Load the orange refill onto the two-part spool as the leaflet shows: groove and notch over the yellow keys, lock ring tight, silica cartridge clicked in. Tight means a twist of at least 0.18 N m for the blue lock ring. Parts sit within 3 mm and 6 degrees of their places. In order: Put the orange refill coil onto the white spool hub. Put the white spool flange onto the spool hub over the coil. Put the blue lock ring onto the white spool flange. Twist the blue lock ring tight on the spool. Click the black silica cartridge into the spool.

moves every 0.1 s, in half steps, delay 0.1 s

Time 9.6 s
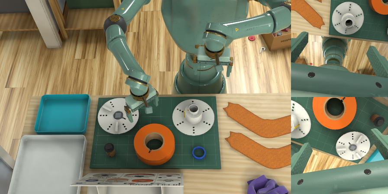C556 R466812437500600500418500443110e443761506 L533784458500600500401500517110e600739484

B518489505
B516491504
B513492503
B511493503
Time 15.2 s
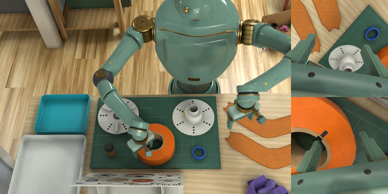C556 R460877427500600499420499441070e422820489 L561831430499600500407499463085e620777474

hold
L499500502
R499500502500500500488
hold
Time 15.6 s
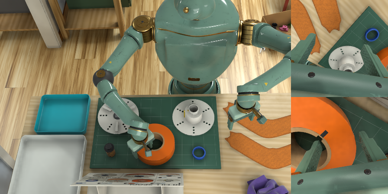C556 R460877427500600499420499441068e422820489 L561832430500600499407500463085e620777474

R497500501500500500460
R497500501500500500460
R497500501500500500490
R498500499500500500490
R498500499500500500490
hold
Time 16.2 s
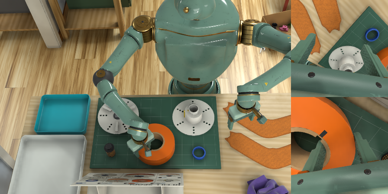C556 R459877427499600499420499441052e422820489 L561832431500600499407500463085e620777474

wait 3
R497494501
R497488501
R497476501
R497464501 L499498502500498500500
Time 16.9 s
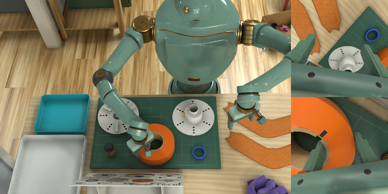C556 R459876426498600499420498441052e421819489 L561832430500600500407500463085e620777474

R502460501 L501498503
R504460499
R504468501
R501478503
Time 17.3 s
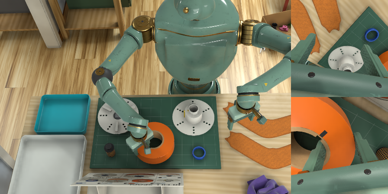C556 R459870426498600498420497441052e421817489 L561832430500600500407500462085e619777474

R501488503
R501490503504500495500
hold
hold
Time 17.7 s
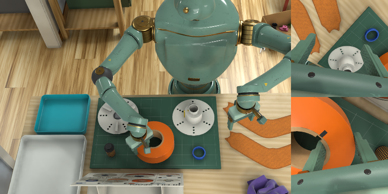C556 R459869426498600499420498441052e421815489 L561832430500600500407500462085e619777474

hold
R503494503504500495500
R504490506504502495500
R507482511502504494500
R514472520501508496500
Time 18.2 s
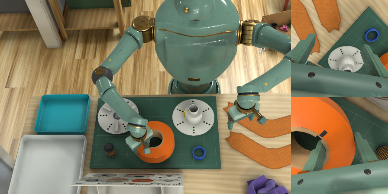C556 R459868427499600499419499442052e421815489 L561832430500600500407500462085e619777474

R522464529503514497500
R530458534504520495500
R534456537504522495500
R535460540504522495500
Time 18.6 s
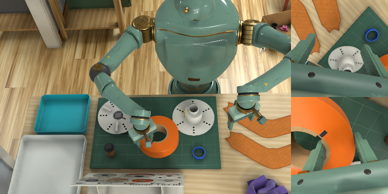C556 R464862432500600500412500452052e420811490 L561832430500600500407500462085e619777474

R535464540504522495500
R535470540503524497500
R536474542503524497500
R537480545504524495500
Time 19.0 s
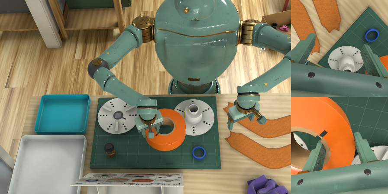C556 R472857441499600500404499471052e419803491 L561832430500600500407500462085e619777474

R539484546504526495500
R539486546502526494500
R539484546502526494500
R538484547504526495500
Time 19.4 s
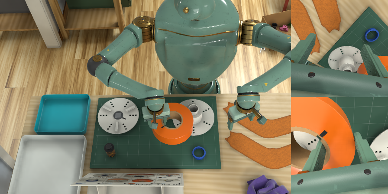C556 R480855450500600501400500491052e420798492 L561832430500600500407500462085e619777474

R540486548502526494500
R542490549502526494500
R543488547502526494500
R541488546502526494500
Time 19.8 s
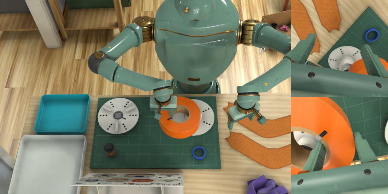C556 R488854460500600502401500512052e423793491 L561832430500600500407500462085e619777474

R541488546502526494500
R539490546502526494500
R539494546500526494500e517486495
R540496548499526496500
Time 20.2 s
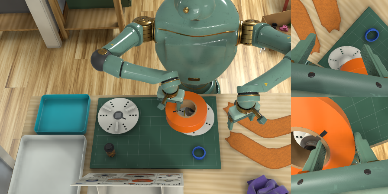C556 R496854468501600503405500530052e426789490 L561832430500600500407500462085e619777474

R542494549500526494500
R538494543500524494500
R532494535499520496500
R525494526499514496500
